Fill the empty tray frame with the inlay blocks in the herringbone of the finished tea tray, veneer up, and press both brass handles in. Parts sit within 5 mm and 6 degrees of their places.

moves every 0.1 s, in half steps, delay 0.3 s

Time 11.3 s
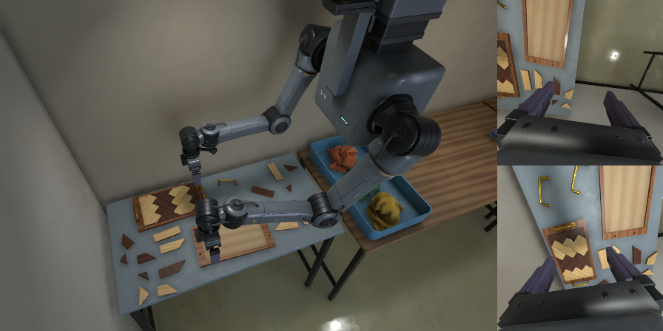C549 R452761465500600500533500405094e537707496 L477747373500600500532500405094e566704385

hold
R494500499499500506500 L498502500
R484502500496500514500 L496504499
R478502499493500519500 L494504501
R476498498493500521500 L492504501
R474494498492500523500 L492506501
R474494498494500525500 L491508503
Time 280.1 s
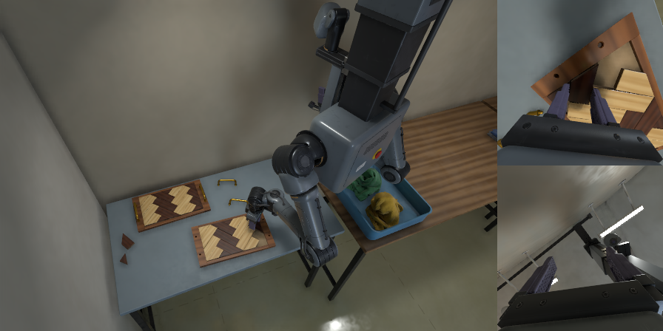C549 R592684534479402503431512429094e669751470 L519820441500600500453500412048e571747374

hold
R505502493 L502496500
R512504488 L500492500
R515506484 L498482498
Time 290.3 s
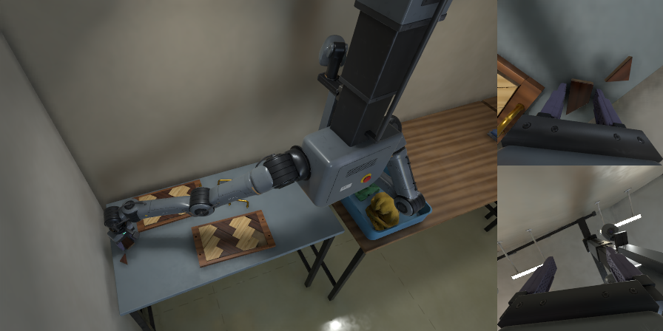C549 R619714520480402508416512447094e681767439 L376824416500600500440500420047e464752424

L500500500500500500495
hold
L500500500500500500495
hold
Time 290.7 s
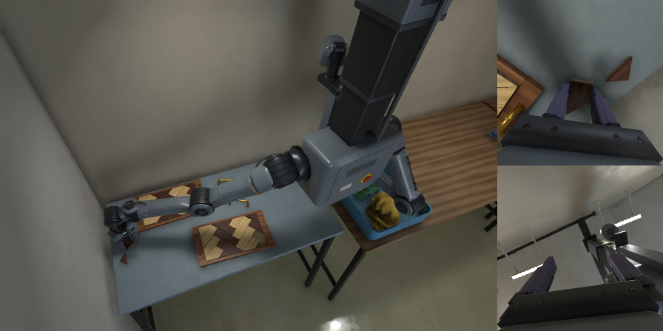C549 R619714520480402508416512447094e681767439 L376824416500600500440500420038e464752424

L500500500500500500495
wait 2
L500498500
L498494500
L500488500
L500484502
L504478503
L510472502
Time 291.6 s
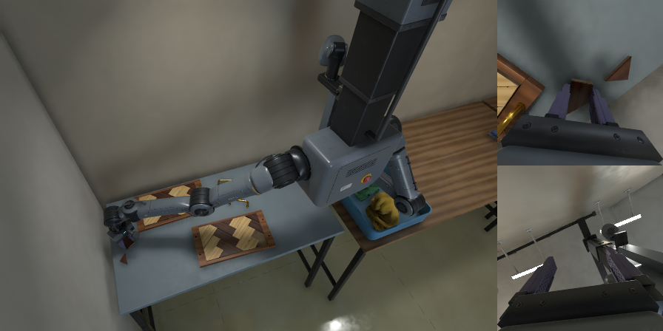C549 R619714520480402508416512447094e681767439 L376823416500600501440500420038e464752424

L522476499
L535486499
L542494501
L542498503
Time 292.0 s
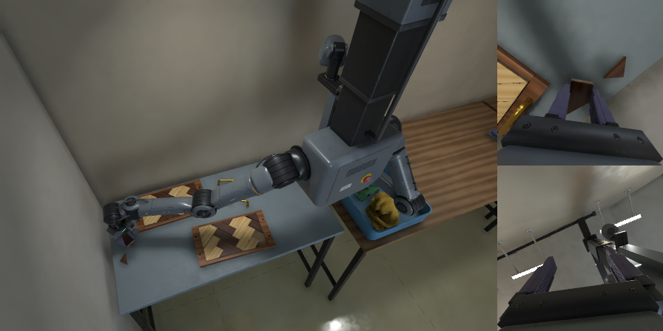C549 R619714520480402508416512447094e681767439 L377817416499600500440500420038e466755424

L534500501
L524500500
L512498500
hold
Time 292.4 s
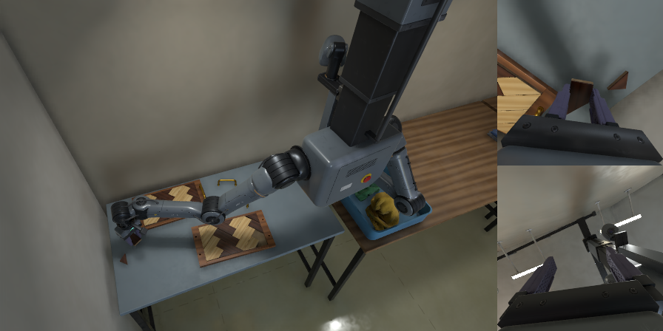C549 R619714520480402508416512447094e681767439 L386816417499600500440500420038e475765423

hold
hold
hold
R500496500 L500502500
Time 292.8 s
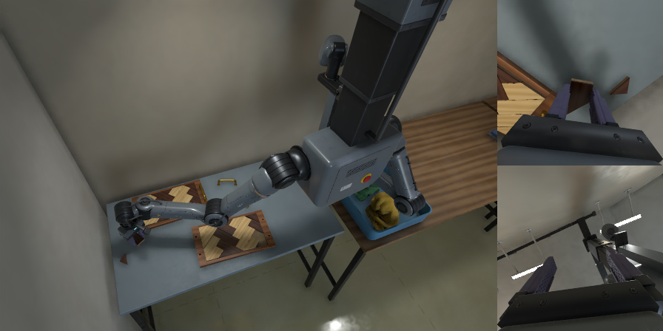C549 R619714520480402508416512447094e681767439 L388816417500600500440500420038e478768422

R500490500e500490500 Le500490502
R500484500e500482500 Le499482504
R500478500e500476500 Le499476504
R500474500e500472500 L500502500e501474506
R500468500e500466500 Le501468506
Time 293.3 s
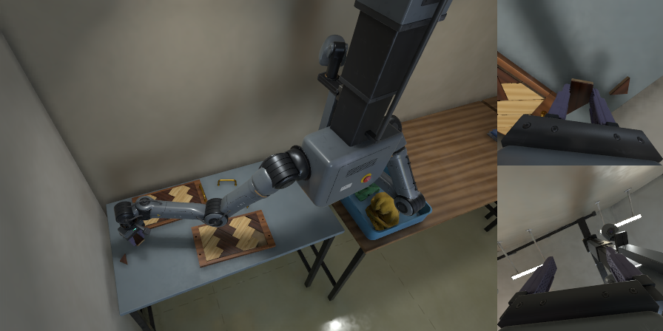C549 R619713520480402508416512447094e681766439 L389816416500600501440500420038e477767422

R500466500e500464500 L500502500e501464506
R500464500e500462500 Le499462506
R500460500e500460500 Le499460506
R500460500e500458500 Le497456506
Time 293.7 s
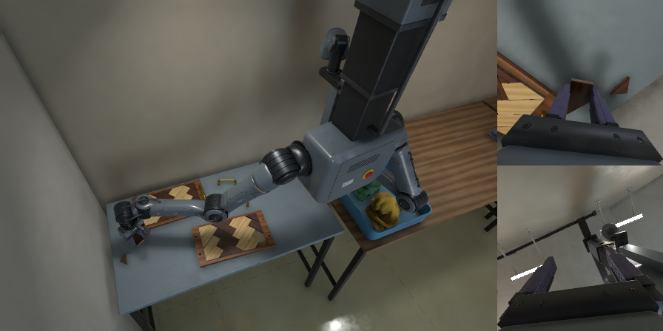C549 R619707520480402508416512447094e681760439 L388816416500600501440500420038e477760424

R500460500e500460500 Le495456505
R500462500e500462500 Le493456503
R500466500e500464500 Le493460503
R500470500e500468500 L500498500e494462501
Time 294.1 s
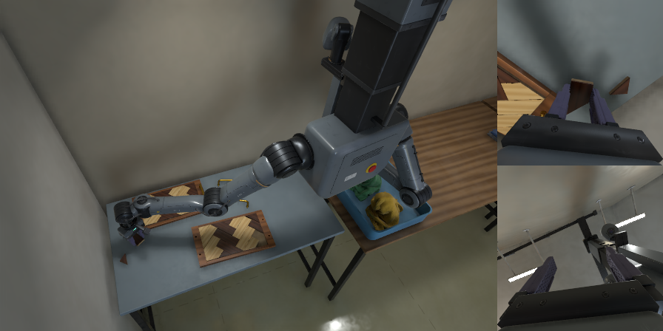C549 R619698520480402508416512447094e681751439 L388816416500600500440500420038e477751425

R500474500e500474500 L500498500e494468501
R500478500e500480500 Le494474501
R500484500
Re500492500 Le498490500
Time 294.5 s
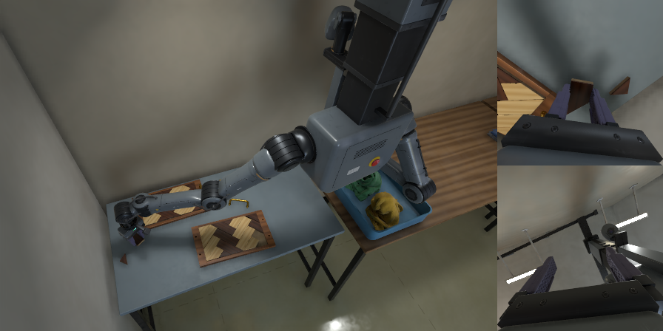C549 R619691520480402508416512447094e681743439 L388816417500600501440500420038e476742426

hold
hold
L500498500
R500498500
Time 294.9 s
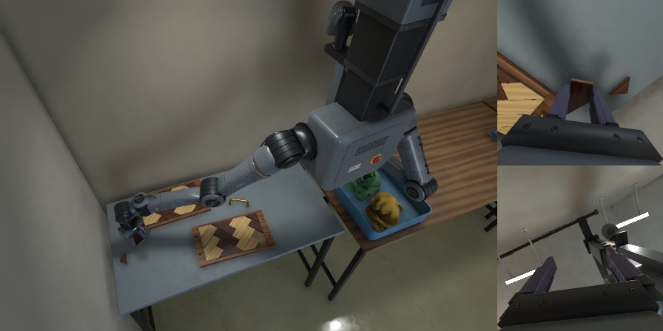C549 R619687520480402508416512447094e681740439 L388816417500600501440500420038e475738426

hold
L504500501500496500500
L514500504500490500500
L527500508500484500500
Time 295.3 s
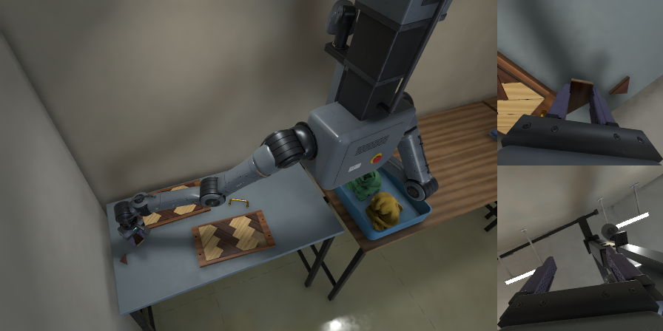C549 R619687520480402508416512447094e681740439 L388816417500600501440500420038e475738426

L542502515500476498500
L548500518500470498500
L548500518500468500500
L548500516500468500500
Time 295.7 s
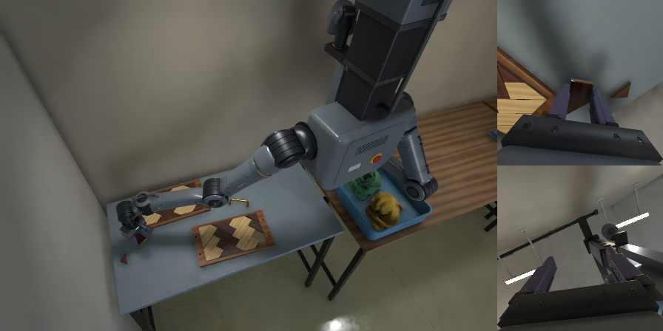C549 R619687520480402508416512447094e681740439 L391816417499600501446500416038e478741427

L548502516500468498500
L548502518500470498500
L548500518500470500500
L550500516500470500500
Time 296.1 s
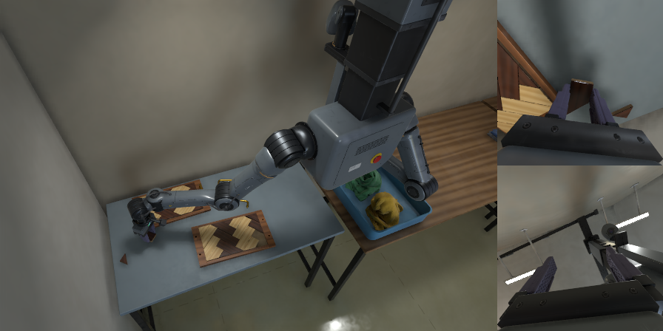C549 R619687520480402508416512447094e681740439 L402816421499600501468500405038e489749429

L552500514498468498500
L550500514500468498500
L548498516500470500500
L550498518500470498500
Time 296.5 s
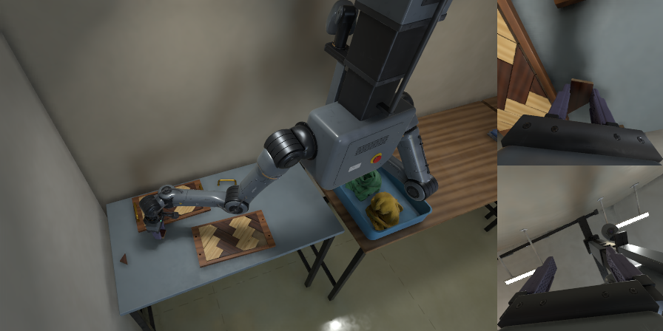C549 R619687520480402508416512447094e681740439 L413816425499600501491501400038e499755429

L550500516500470498500
L550500514500470500500
L551500512500468500500
L552502514500468498500
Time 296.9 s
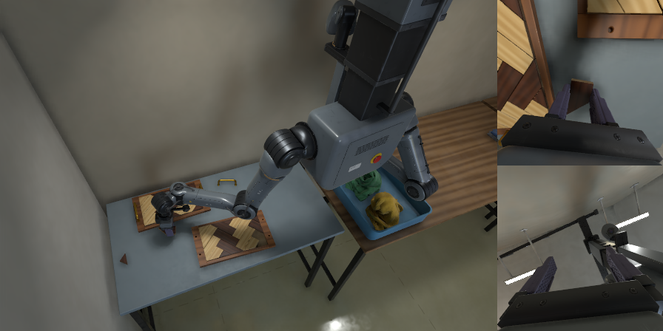C549 R619687520480402508416512447094e681740439 L424816428500600500516500401038e508758425

L550500518500470498500
L548502518500470500500
L548504518500470500500e536504479
L548504518500470498500
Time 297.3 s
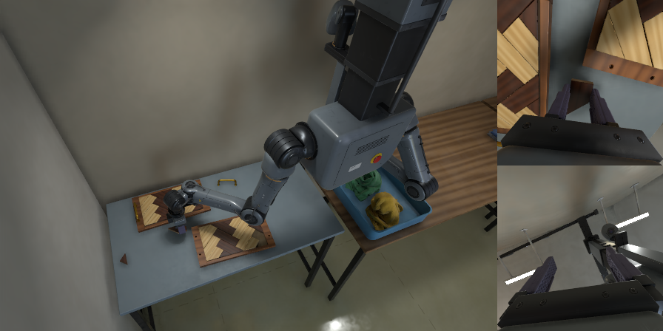C549 R619687520480402508416512447094e681740439 L436816431500600500539500408038e516760420

L550502518500468498500e540502480
L550500516500468500500
L552500516500470500500e542500480
L552498518500470500500
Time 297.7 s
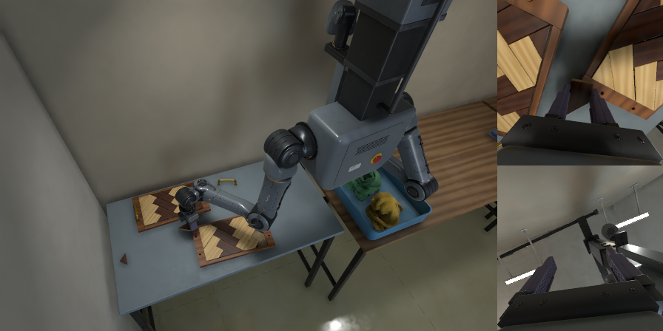C549 R619687520480402508416512447094e681740439 L447816435500600500560500420038e524761414

L548496518500470500500e536498479
L546498515500468500500
L550500514500468500500e533496481
L552498514500470500500
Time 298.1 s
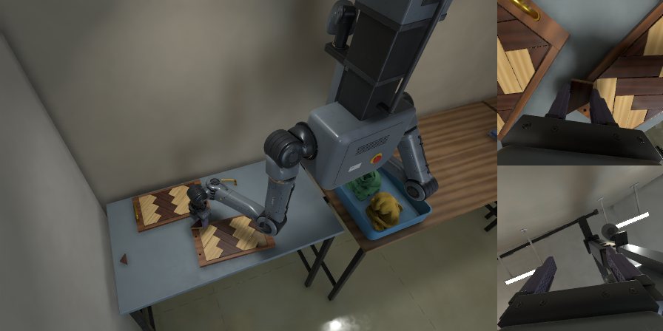C549 R619687520480402508416512447094e681740439 L458816439500600500577500437038e532761409

L552500516500470500500e531494481
L550500518500468500500
L550500520502468498500e523492481
L546498517500470500500e523492481
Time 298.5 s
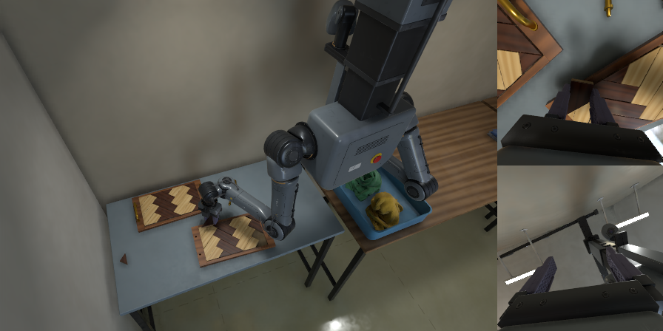C549 R619687520480402508416512447094e681740439 L470816443500600499590500457038e540760404

L548496520500470500500
L550496518500470500500
L548498514500468500500e516490476
L547500513500468498500
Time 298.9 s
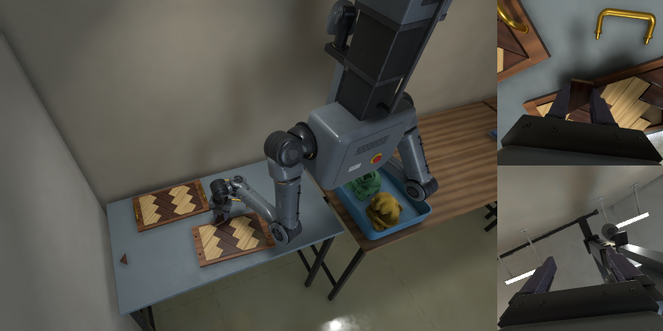C549 R619687520480402508416512447094e681740439 L481815447500600499598500480038e545758399

L548500516500470498500e511492479
L548500518500470500500
L548500516500468500500e503490478
L550500514500468500500
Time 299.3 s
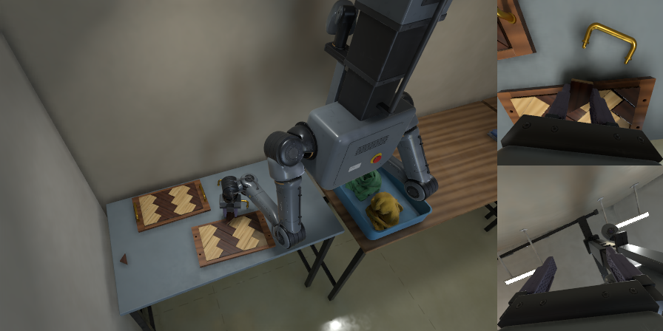C549 R619687520480402508416512447094e681740439 L492815450500600499600500504038e547755394

L552500516500470500500e497490479
L550500518502470500500
L548502518502468500500
L548500518500470500500e463496478
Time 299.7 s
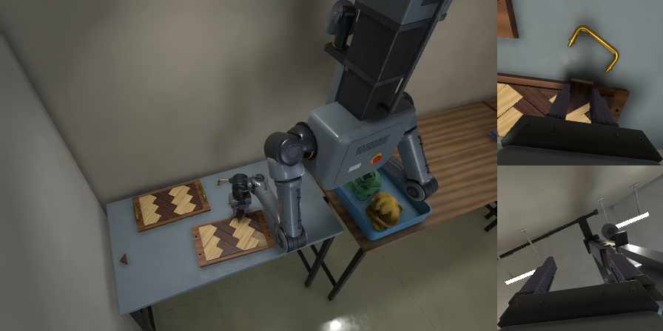C549 R619687520480402508416512447094e681740439 L503815454500600499596500528038e547753388

L546496517500472498500
L540496514500478498500
L534498513
L523502506
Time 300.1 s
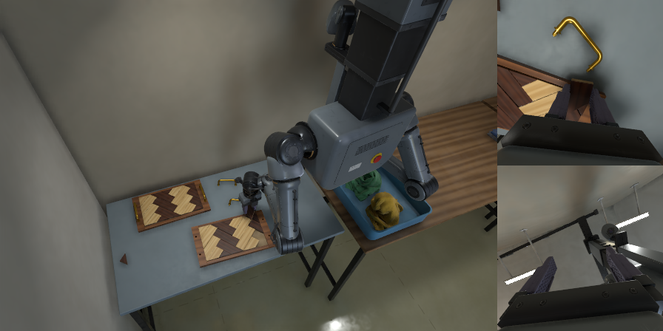C549 R619687520480402508416512447094e681740439 L514815458500600500587500550038e543751384

L512506502
L504506501
hold
hold
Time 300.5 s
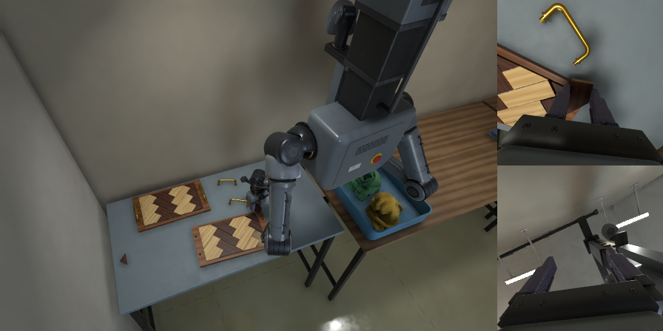C549 R619687520480402508416512447094e681740439 L521815460500600500582500558038e535751382

hold
hold
B500500503
L500500500 B500500513
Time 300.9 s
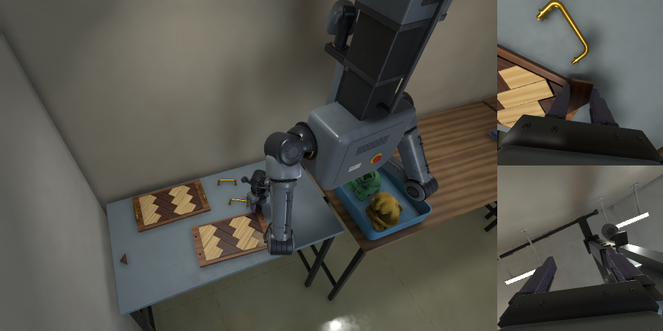C549 R619687520480402508416512447094e681740439 L521816460501600500582500558038e537751383

B500500528
B500500543
B500500555
B500500563
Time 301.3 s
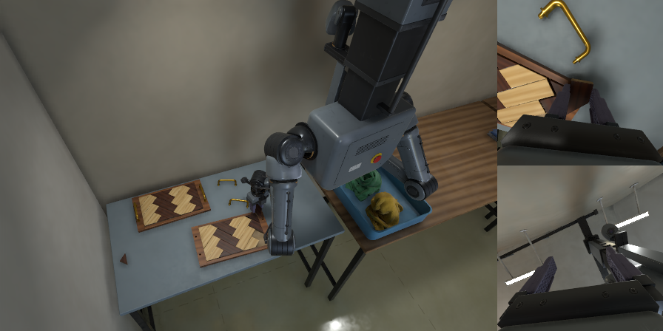C549 R618687520480402508417512445094e681740441 L521816459501600500581500559038e538751382

B500500568
B500500569
B500500566
B500500560
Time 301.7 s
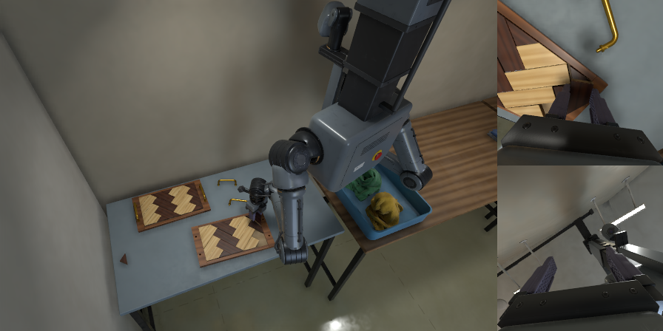C549 R605687523479402505427512433094e680740455 L520816447501600500570499571038e549751374

B500500550
B500500538
L500500500498500500500 B500500523
B500500509
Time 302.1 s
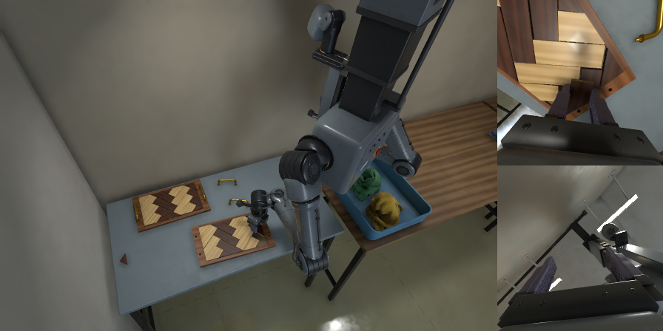C549 R589687524479402500442512419094e676740472 L521816432501600500554499584038e565751366

hold
hold
hold
hold
